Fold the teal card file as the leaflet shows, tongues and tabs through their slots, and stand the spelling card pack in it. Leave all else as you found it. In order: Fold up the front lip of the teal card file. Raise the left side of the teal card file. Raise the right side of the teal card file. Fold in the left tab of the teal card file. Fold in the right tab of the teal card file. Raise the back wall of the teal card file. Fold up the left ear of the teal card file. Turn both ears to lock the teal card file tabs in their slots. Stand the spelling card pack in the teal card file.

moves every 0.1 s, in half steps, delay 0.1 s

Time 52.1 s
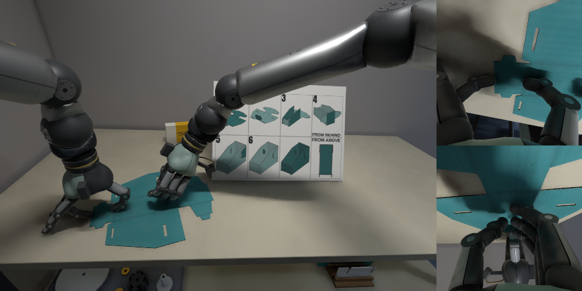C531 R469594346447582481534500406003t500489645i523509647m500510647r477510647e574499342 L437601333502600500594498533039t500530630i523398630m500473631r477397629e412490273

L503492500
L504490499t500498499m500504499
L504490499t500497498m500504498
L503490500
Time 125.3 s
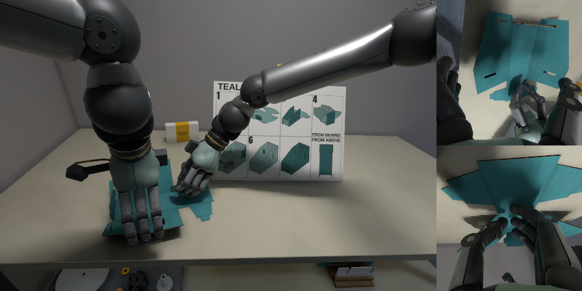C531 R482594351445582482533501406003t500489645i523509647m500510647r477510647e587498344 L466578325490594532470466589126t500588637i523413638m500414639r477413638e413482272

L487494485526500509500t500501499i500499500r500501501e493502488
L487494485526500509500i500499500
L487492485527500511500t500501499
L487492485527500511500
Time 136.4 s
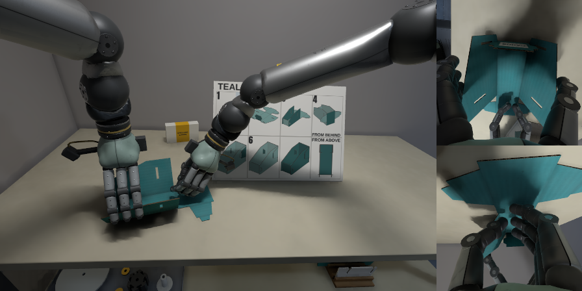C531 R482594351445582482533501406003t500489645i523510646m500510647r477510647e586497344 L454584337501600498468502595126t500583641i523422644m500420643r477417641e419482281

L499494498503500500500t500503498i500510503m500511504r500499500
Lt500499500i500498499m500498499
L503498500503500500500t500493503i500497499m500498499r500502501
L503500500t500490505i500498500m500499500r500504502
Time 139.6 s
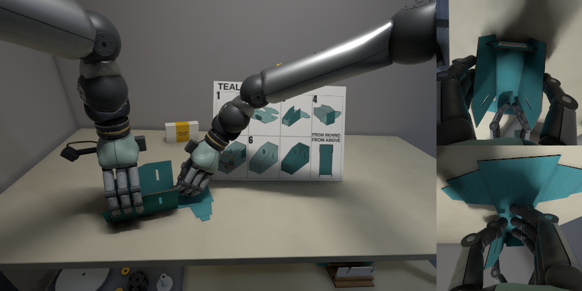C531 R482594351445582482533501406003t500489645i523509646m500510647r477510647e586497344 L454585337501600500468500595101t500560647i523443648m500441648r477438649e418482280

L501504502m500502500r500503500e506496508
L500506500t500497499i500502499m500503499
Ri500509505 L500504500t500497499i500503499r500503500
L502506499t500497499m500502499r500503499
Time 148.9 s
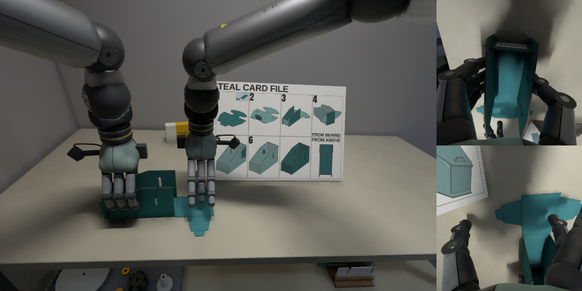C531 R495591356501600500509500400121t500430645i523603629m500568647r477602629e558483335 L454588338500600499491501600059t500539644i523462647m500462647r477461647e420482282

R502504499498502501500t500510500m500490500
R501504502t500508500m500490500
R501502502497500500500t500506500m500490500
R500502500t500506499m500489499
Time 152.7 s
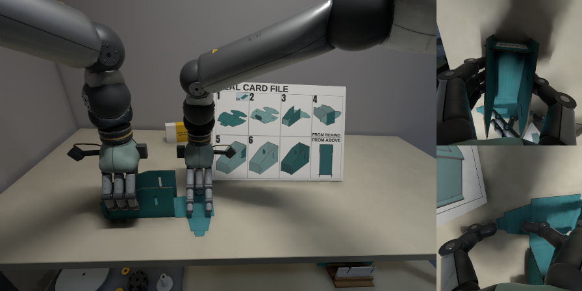C531 R493600358501600495508495400036t500472629i523603629m500526631r477602629e554493334 L454588338500600499491501600059t500539644i523462647m500462647r477461647e420482282

R503502497
R503502497
R503502497
hold
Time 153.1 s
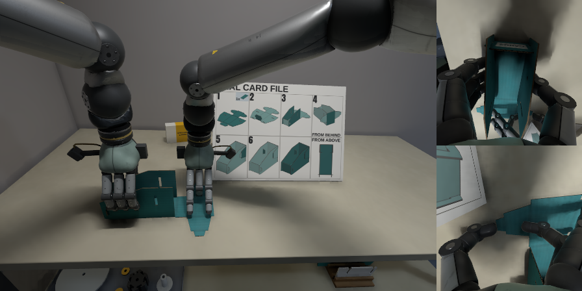C531 R494601358501600495508495400036t500472629i523603629m500526631r477602629e554493334 L454588338500600499491501600059t500539644i523462647m500462647r477461647e420482282

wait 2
R502500499
hold
R503502497
hold
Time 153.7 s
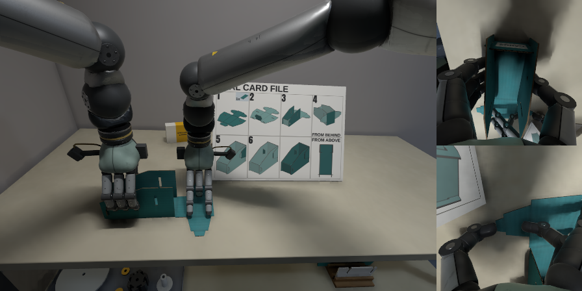C531 R494601358501600495508495400036t500472629i523603629m500526631r477602629e554493334 L454588338500600499491501600059t500539644i523462647m500462647r477461647e420482282

R503502500
hold
hold
R503502497
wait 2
L500506497
Rt500499501
R503500495
hold
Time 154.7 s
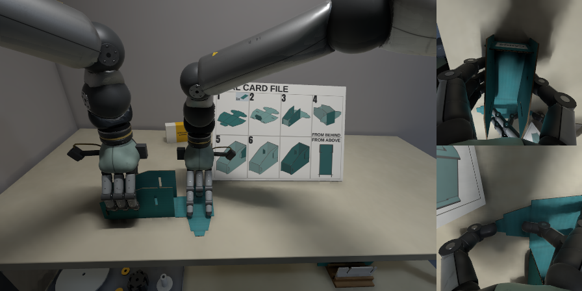C531 R494601358501600495508495400036t500472629i523603629m500526630r477602629e554493334 L454588338500600499491501600059t500538644i523462647m500462647r477461647e420482282

R503502495
R503502495
hold
R503502495
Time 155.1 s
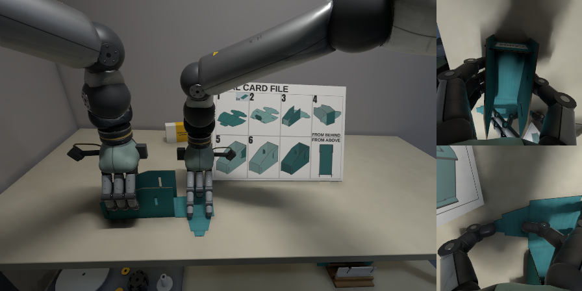C531 R494601358501600495508495400037t500471629i523603629m500526631r477602629e554493334 L454588338500600499491501600059t500538644i523462647m500462647r477461647e420482282

Rt500501500
hold
R502502496t500502500
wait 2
R502498496
Rt500503500
R503496495
R503494495 L502504499
R503492495
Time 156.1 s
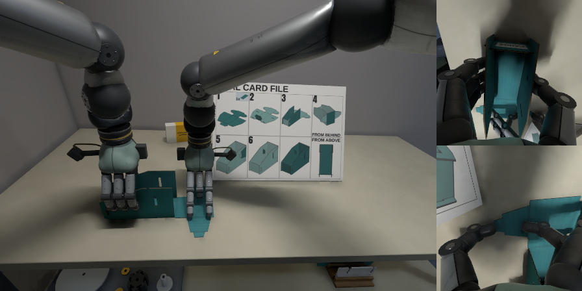C531 R494601357501600495508495400037t500472630i523603629m500526631r477602629e555493334 L454588338500600499491501600059t500538644i523462647m500462647r477461647e420482282

R503492495t500503499
R503492495
R504494492t500503498
R502494490
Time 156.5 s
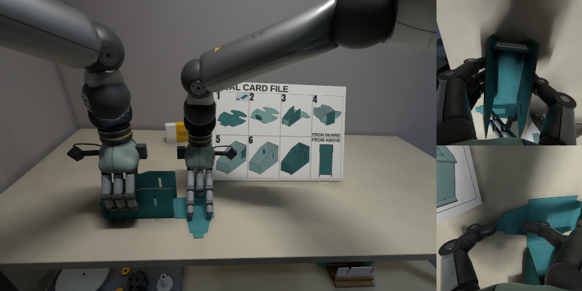C531 R494600356501600495508495400037t500472630i523603629m500526631r477602629e555492334 L454588338500600499491501600059t500538644i523462647m500462647r477461647e420482282

R502494490
R501496489
R503498487t500504498
R500498487 Lr500508500
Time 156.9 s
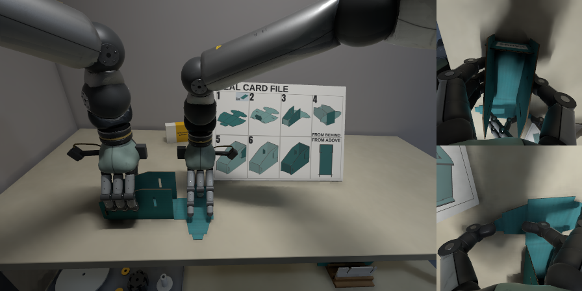C531 R494599355501600495508495400037t500471629i523603629m500526631r477602629e556491335 L454588337500600499492501600059t500538644i523462647m500461647r477460647e420482282

R500498487 L503504500
R501498489
R505498496t500500501
Rt500498501
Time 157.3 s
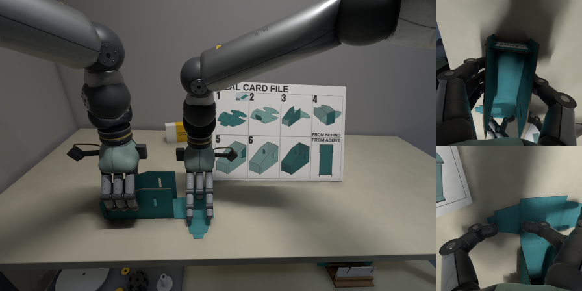C531 R494599353501600495508495400034t500475628i523603629m500526631r477602629e556491335 L454588338500600499491501600059t500538644i523462647m500461647r477460647e420482282

hold
hold
L502506499
hold
R504500499 L502504499
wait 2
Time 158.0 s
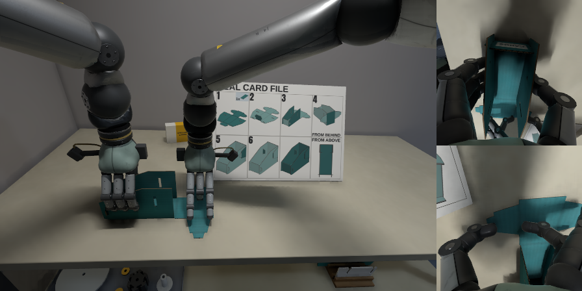C531 R495599353501600495508495400036t500473629i523603629m500526631r477602629e557491335 L454588338500600499491501600059t500538644i523462647m500461647r477460647e420482282

hold
R498498504
R495498509500502500500
R497498513
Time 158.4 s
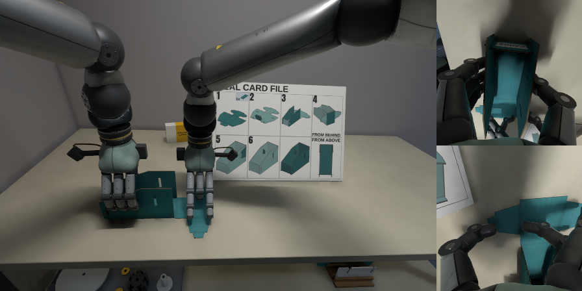C531 R494599354501600495507495400036t500473629i523603629m500526631r477602629e556491335 L454588338500600499491501600059t500538644i523462647m500461647r477460647e420482282

R499500514
R500502516
R500504513
R502506506
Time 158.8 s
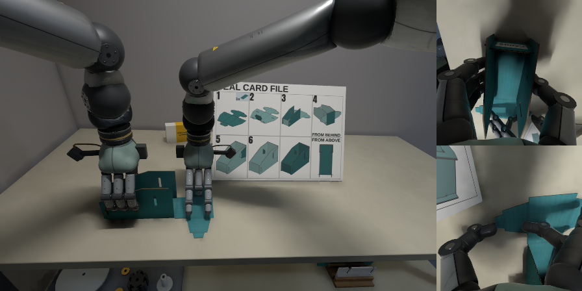C531 R493600358501600495507495400036t500473629i523603629m500526631r477602629e554492334 L454588338500600499491501600059t500538644i523462647m500461647r477460647e420482282

R503508500
R503506497
R503504497
R502502499
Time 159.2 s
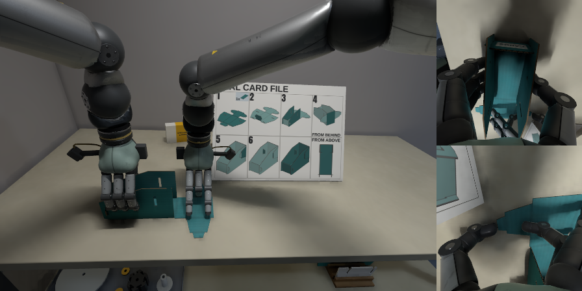C531 R493601358501600495507495400036t500473629i523603629m500526631r477602629e554493334 L454588338500600499491501600059t500538644i523462647m500461647r477460647e420482282

R503502500
hold
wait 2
R503500497
R503500495
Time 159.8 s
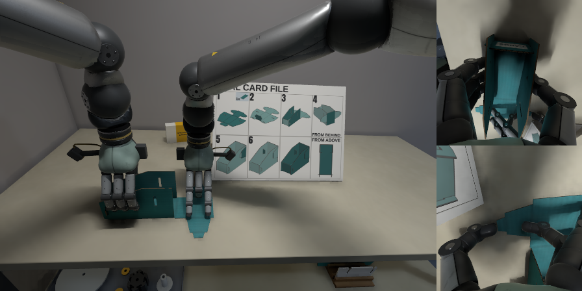C531 R493602358501600495507495400036t500473629i523603629m500526630r477602629e554494334 L454588338500600499491501600059t500538644i523462647m500461647r477460647e420482282

hold
R502500496
R502500496
R503500495
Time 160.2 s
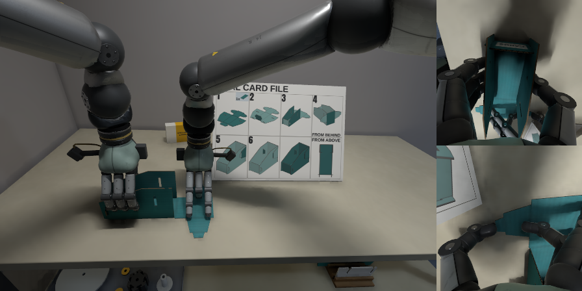C531 R493602357501600495507495400036t500472629i523603629m500526630r477602629e554494334 L454588338500600499491501600059t500538644i523462647m500461647r477460647e420482282

hold
R502500496
hold
Rt500500501
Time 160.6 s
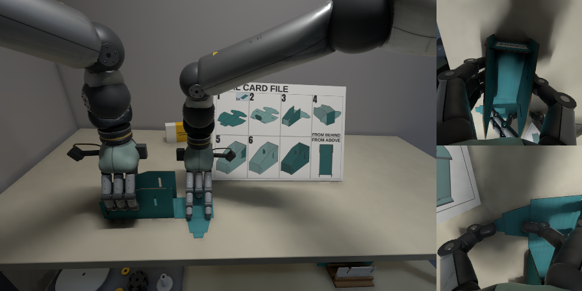C531 R493602357501600495507495400036t500472629i523603629m500526630r477602629e554493334 L454588338500600499491501600059t500538644i523462647m500461647r477460647e420482282

Rm500501501
Rt500501501
Rm500501500
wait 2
R502500499t500501500
R502496499m500499500
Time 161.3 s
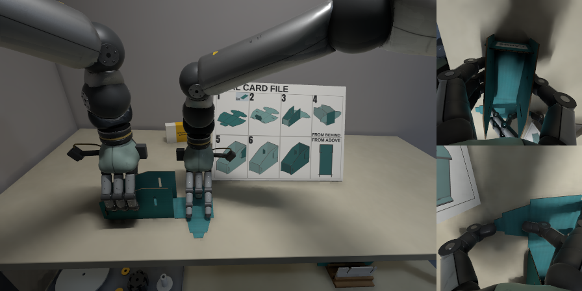C531 R493601357501600495507495400037t500472629i523603629m500527631r477602629e554493334 L454588338500600499491501600059t500538644i523462647m500461647r477460647e420482282

R502494496t500501500
hold
R503494497t500502499
R502492496
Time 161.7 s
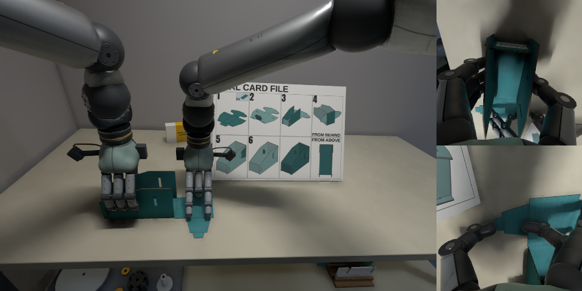C531 R493601357501600495507495400037t500472630i523603629m500526631r477602629e554493334 L454588338500600499491501600059t500538644i523462647m500461647r477460647e420482282

R502492496
R502494496
R502496496t500502499
hold
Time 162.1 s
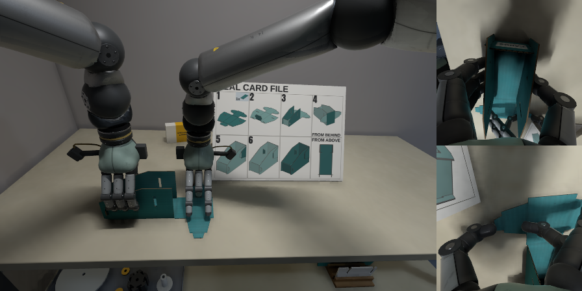C531 R493600356501600495507495400036t500472629i523603629m500526631r477602629e555492334 L454588338500600499491501600059t500538644i523462647m500461647r477460647e420482282

hold
Rt500502499
hold
R502498496
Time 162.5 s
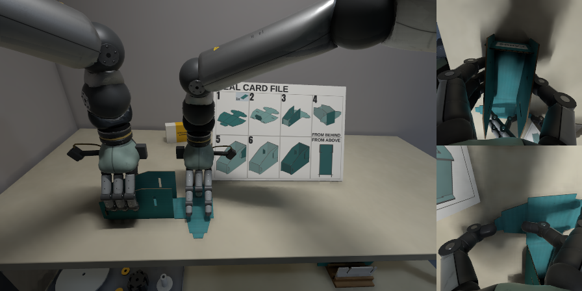C531 R494599356501600495507495400036t500472629i523603629m500526631r477602629e555492334 L454588338500600499491501600059t500538644i523462647m500461647r477460647e420482282

Rt500502499
R502496496
R502494496
R502494493
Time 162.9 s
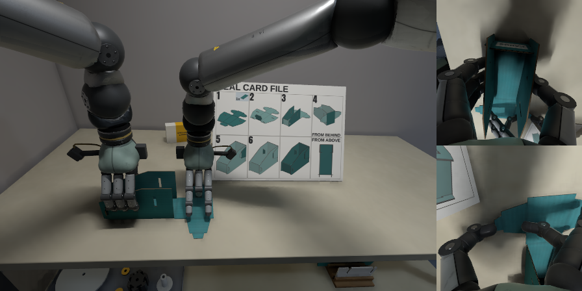C531 R494599356501600495507495400036t500472629i523603629m500526631r477602629e555492334 L454588338500600499491501600059t500538644i523462647m500461647r477460647e420482282

R502496493
R502496493
R503496495
hold
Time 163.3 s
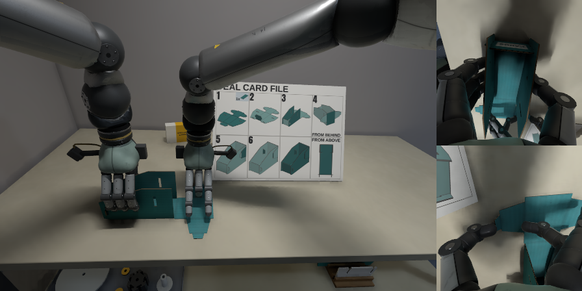C531 R494598355501600495507495400036t500472629i523603629m500526631r477602629e555491334 L454588338500600499491501600059t500538644i523462647m500461647r477460647e420482282

hold
hold
hold
R502500496
R502502493
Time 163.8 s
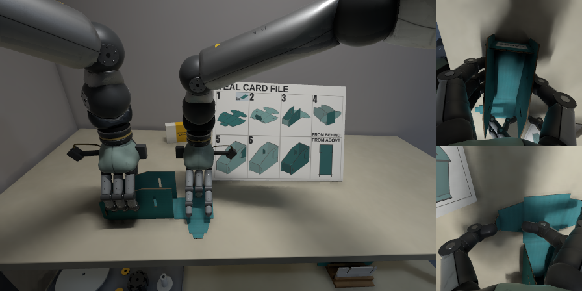C531 R494598355501600495507495400035t500473629i523603629m500526631r477602629e556491335 L454588338500600499491501600059t500538644i523462647m500461647r477460647e420482282

R504502492
R504500492t500501500
R504500492
R503500495
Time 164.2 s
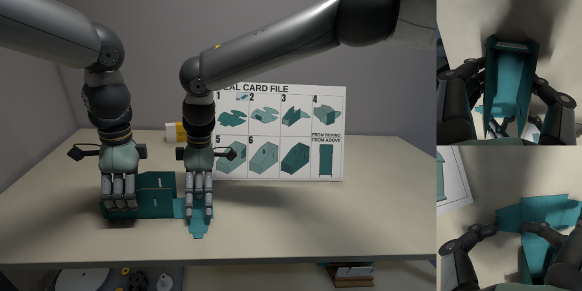C531 R494599353501600495507495400035t500473628i523603629m500526631r477602629e556491335 L454588338500600499491501600059t500538644i523462647m500461647r477460647e420482282

R503500495
R502500493
R502502493t500500501
R502502493
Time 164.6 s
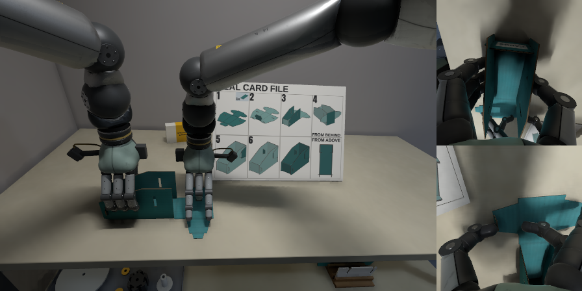C531 R494599352501600495507495400035t500473629i523603629m500526631r477602629e556491335 L454588338500600499491501600059t500538644i523462647m500461647r477460647e420482282

R503502495
R503502495
Rt500499500
hold
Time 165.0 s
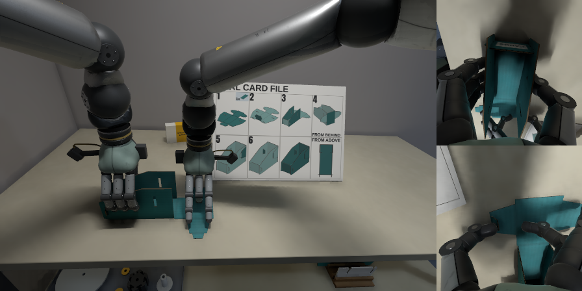C531 R494600351501600495507495400035t500473629i523603629m500526631r477602629e557491335 L454588338500600499491501600059t500538644i523462647m500461647r477460647e420482282

hold
hold
R502500499
R502502496
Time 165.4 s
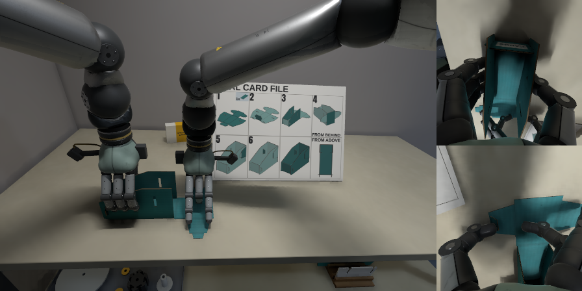C531 R494600351501600495507495400036t500472629i523603629m500526631r477602629e557491335 L454588338500600499491501600059t500538644i523462647m500461647r477460647e420482282

R502504496
hold
R500502497
R500502497
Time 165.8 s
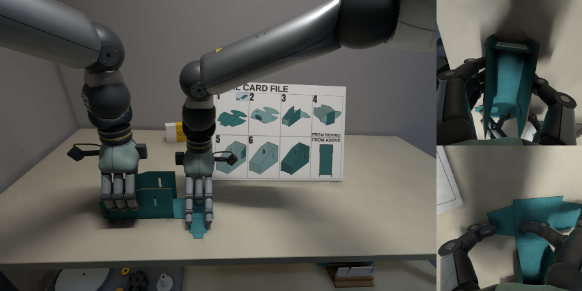C531 R494600351501600495507495400036t500472629i523603629m500526631r477602629e556492335 L454588338500600499491501600059t500538644i523462647m500461647r477460647e420482282

R503502497t500500499
R504502499
R503502500
hold
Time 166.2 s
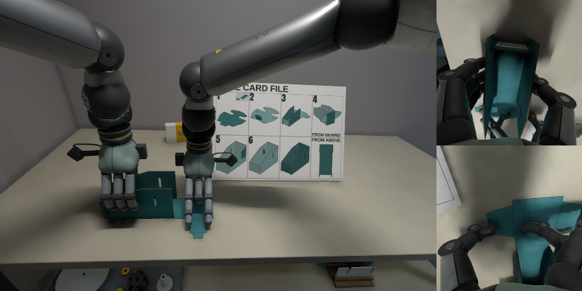C531 R494601350501600495507495400036t500472628i523603629m500526631r477602629e556492335 L454588338500600499491501600059t500538644i523462647m500461647r477460647e420482282

Rt500500501
hold
hold
R502502499
hold
R502502499t500499502
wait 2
R502498499
R503494500t500498502
R501486502
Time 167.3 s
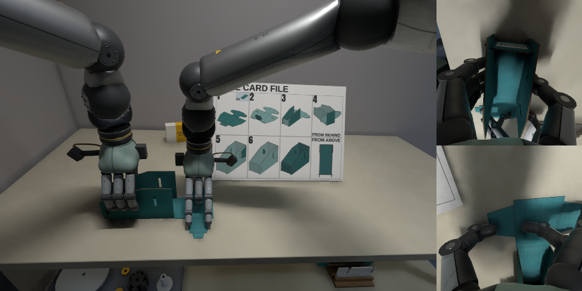C531 R494601351501600495507495400035t500473629i523603629m500526631r477602629e556492335 L454588338500600499491501600059t500538644i523462647m500461647r477460647e420482282

R501480502
R502480493
R503484485t500500499
R505488478
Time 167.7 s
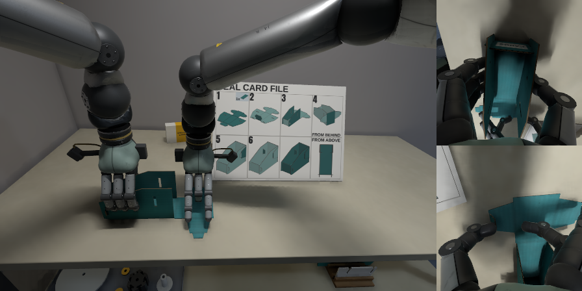C531 R494598351501600495507495400037t500472630i523603629m500526631r477602629e557490335 L454588338500600499491501600059t500538644i523462647m500461647r477460647e420482282

R505492472
R504496468501500502500
R504498468503500500500
R506500469503500500500 L503506497
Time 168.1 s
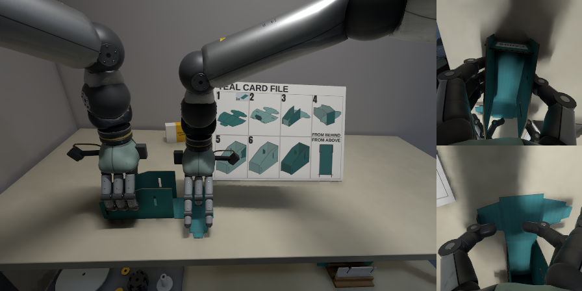C531 R494596345500600496507496400036t500472629i523603629m500526631r477602629e559489336 L454588338500600499491501600059t500538644i523462647m500461647r477460647e420482282

R504500471503500500500
R504500471503500500500e500496500
R504502471503500500500
R504502471503500500500 L502504499
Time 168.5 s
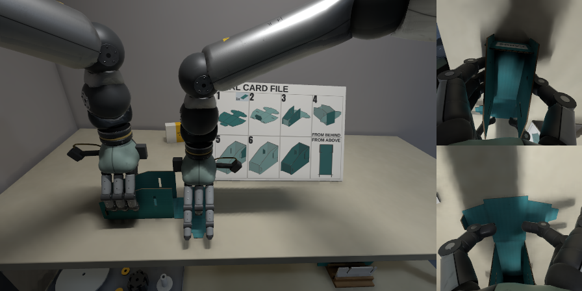C531 R495596338500600498507498400036t500472629i523603629m500526631r477602629e560488336 L454588338500600499491501600059t500538644i523462647m500461647r477460647e420482282

R506502469503500500500
R505500472503500500500
R504500471503500500500
R504500471503500500500
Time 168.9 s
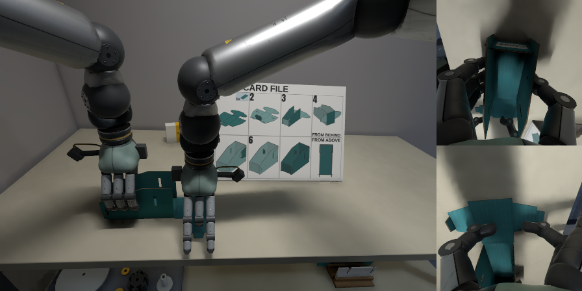C531 R495597332500600501507501400036t500472629i523603629m500526631r477602629e559488336 L454588338500600499491501600059t500538644i523462647m500461647r477460647e420482282

R504500468503500500500
R503500469504500502500
R503502469503500500500
R503508476
